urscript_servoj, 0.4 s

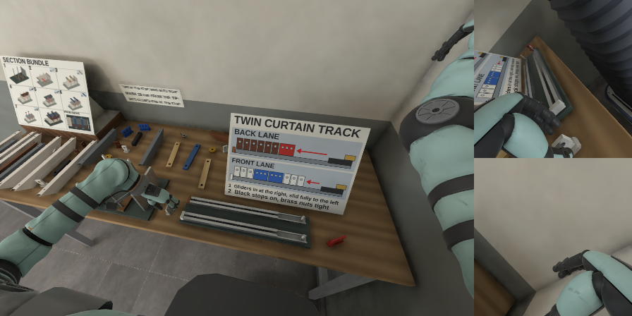R joints 94 12 63 63 98 125 100, 620 -363 442, 0 0 -100, 100 0 0, 81, tips 13 -10 103, 18 89 104, 3 89 105. L joints 2 52 -9 105 112 -91 -41, 334 314 39, 0 0 -100, -14 99 0, 28, tips 12 -19 105, 18 -59 105, 4 -60 105. Torso joints 334. Base. Head 12 46. Camera 95 17 623, 65 14 -75, 20 -98 -1
servoj([1.6385, 0.2059, 1.0988, 1.1030, 1.7027, 2.1813, 1.7392]) # right
rq_move(0) # right
set_thumb([0.013, -0.010, 0.103]) # right
set_index([0.018, 0.089, 0.104]) # right
set_middle([0.003, 0.089, 0.105]) # right
servoj([0.0274, 0.9130, -0.1495, 1.8394, 1.9505, -1.5871, -0.7111]) # left
rq_move(167) # left
set_thumb([0.012, -0.019, 0.105]) # left
set_index([0.018, -0.059, 0.105]) # left
set_middle([0.004, -0.060, 0.105]) # left
set_torso([0.334])
set_base([0.000, 0.000, 0.0000])
set_head([0.2011, 0.8005])

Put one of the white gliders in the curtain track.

servoj([0.0256, 0.9019, -0.1532, 1.8239, 1.9403, -1.5829, -0.7291]) # left
rq_move(166) # left
set_index([0.018, -0.060, 0.105]) # left
set_middle([0.004, -0.059, 0.105]) # left
set_base([0.000, 0.000, 0.0002])
set_head([0.2039, 0.7993])
